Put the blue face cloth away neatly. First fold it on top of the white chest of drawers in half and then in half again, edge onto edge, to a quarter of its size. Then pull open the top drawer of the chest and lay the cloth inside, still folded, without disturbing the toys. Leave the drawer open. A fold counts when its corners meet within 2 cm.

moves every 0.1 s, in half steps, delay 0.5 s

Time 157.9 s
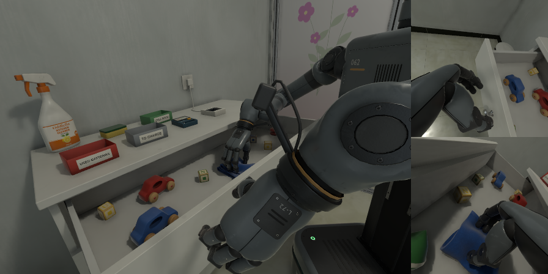C521 R519592408500600500428500431055t517511624i527582625m506582625r484580621e594547494 L499557308477561575563450560059t516491623i527415625m506415625r484415621e610492259

Rt501511499
Rm500497499r500498500
Rt500498500i500501500m500501500r500502500
Rt499489500i501505500m500504500r499506500
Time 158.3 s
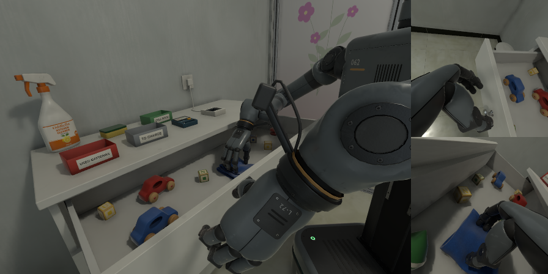C521 R519592408500600500428500431056t517511624i527584625m506583625r484580621e594547494 L499557308477561575563450560059t516491623i527415625m506415625r484415621e610492259

Rt499486501i501508500m500507501r499509500
Rt499486500i501507500
Rt500490500i501506500m500505500
Rt500493500
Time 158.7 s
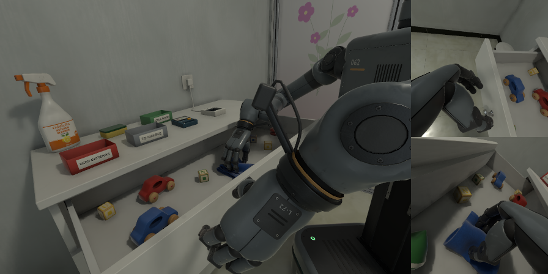C521 R519592408500600500428500431039t518523623i526578625m506579624r485577621e594547494 L499557308477561575563450560059t516491623i527415625m506415625r484415621e610492259

Rm500503500
hold
Rt500502500i500499500m500501500r500497500
Rt501508500i500496500m500498500r500495500
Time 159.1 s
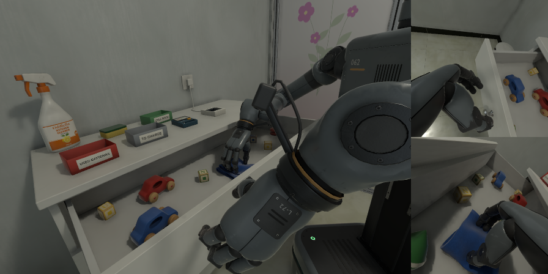C521 R519592408500600500428500431060t517508623i527585625m506585625r484585621e594547494 L499557308477561575563450560059t516491623i527415625m506415625r484415621e610492259

Rt501513500i500494500m500497500
Rt501513500i500493500m500496500
Rt500508500m500496500r500496500
Ri500495500m500496500r500495500
R501494502m500496500r501494500
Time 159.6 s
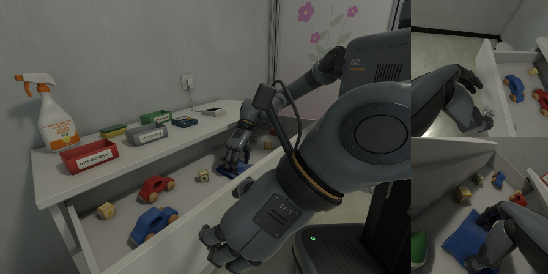C521 R519592408500600500428500431065t517505624i527586625m506587624r484585621e594547494 L499557308477561575563450560059t516491623i527415625m506415625r484415621e610492259

R501474502r501495500
R500456500i500498500m500497500r500495500
R501448502t500497500i500501500m500499500r500500501
R501442506t500491500i501507500m500505500r499510500
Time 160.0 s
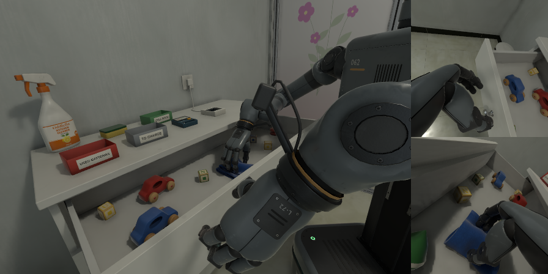C521 R519592408500600500428500431047t517517624i527580625m506582624r485579621e594547494 L499557308477561575563450560059t516491623i527415625m506415625r484415621e610492259

R503424512t500490500i501508500m500507500
R506410517r499509500
R507406519502500499500
R506406522r500502500
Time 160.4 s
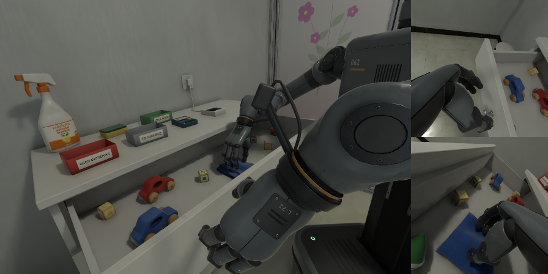C521 R519584408500600500428500431044t517518624i526577625m506578624r485574621e592544496 L499557308477561575563450560059t516491623i527415625m506415625r484415621e610492259

R504404522
R504416518
R502454510
hold
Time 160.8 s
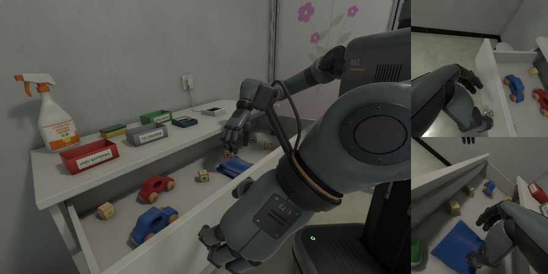C521 R520568411500600500428500431060t517509624i527585625m506585624r484584621e590536499 L499557308477561575563450560059t516491623i527415625m506415625r484415621e610492259

R498500501
R500500500
hold
hold
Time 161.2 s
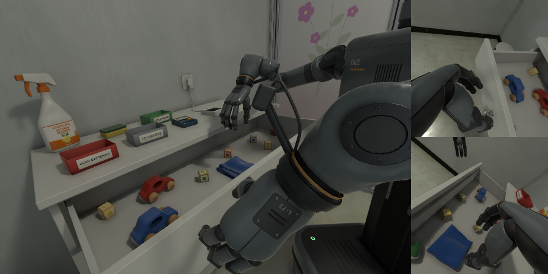C521 R521549415500600500428500431061t517508624i527585625m506585624r484586621e589528502 L499557308477561575563450560059t516491623i527415625m506415625r484415621e610492259

hold
hold
hold
hold
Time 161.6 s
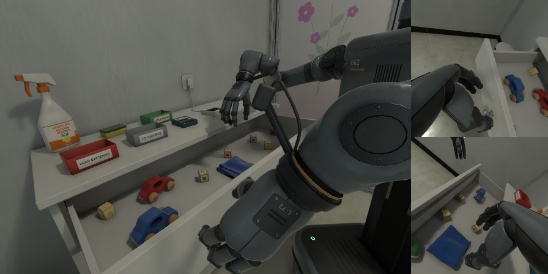C521 R521548415500600500428500431061t517508624i527585625m506585624r484586621e589528502 L499557308477561575563450560059t516491623i527415625m506415625r484415621e610492259

hold
hold
hold
hold
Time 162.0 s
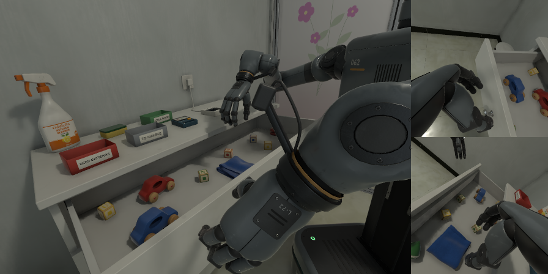C521 R521548415500600500428500431061t517508624i527585625m506585624r484586621e589528502 L499557308477561575563450560059t516491623i527415625m506415625r484415621e610492259

hold
hold
hold
hold
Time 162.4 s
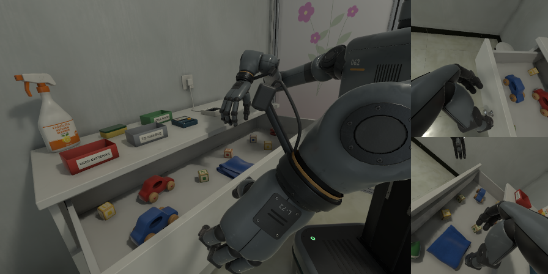C521 R521548415500600500428500431061t517508624i527585625m506585624r484586621e589528502 L499557308477561575563450560059t516491623i527415625m506415625r484415621e610492259

done
